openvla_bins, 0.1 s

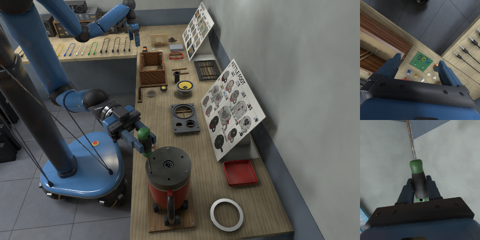R -90 59 595, 74 53 -42, 67 -52 53, 33. L -295 -512 1468, 0 71 70, -51 -60 61, 94. Base. Camera 841, 0 -71 -70

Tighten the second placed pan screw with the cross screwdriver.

128 129 128 129 134 135 72 128 128 128 128 128 128 255 128 128 128
